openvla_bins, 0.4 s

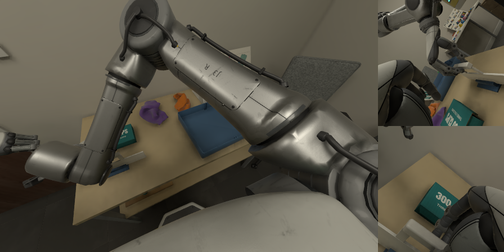R -350 135 499, 1 62 78, -44 -70 56, 11, tips 16 36 134, 25 64 135, 6 64 136, -11 64 131. L -566 87 487, 41 22 89, -91 21 36, 50, tips 11 -6 134, 16 -96 135, 7 -47 80, -11 -44 71. Base. Camera 587, 0 -63 -78

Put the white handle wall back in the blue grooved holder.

127 130 131 128 128 128 10 130 120 130 129 132 130 128 130 129 128 129 129 128 128 128 128 128 128 122 128 128 128 128 128 128 128 128 128 128 128 128 128 128 128
